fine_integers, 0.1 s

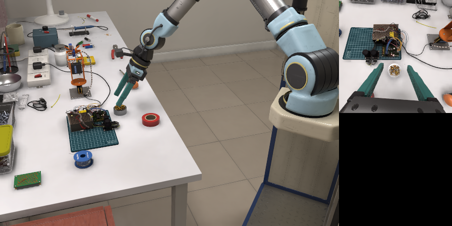R 188 -749 62, 34 -40 -85, -76 -65 0, 68. Camera 1126 -53 685, -76 -40 -51, -47 89 0
18761,-74926,6203,25557,-11879,7315,6751

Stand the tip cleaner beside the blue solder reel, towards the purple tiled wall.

18669,-74770,4154,25564,-11891,7313,6751
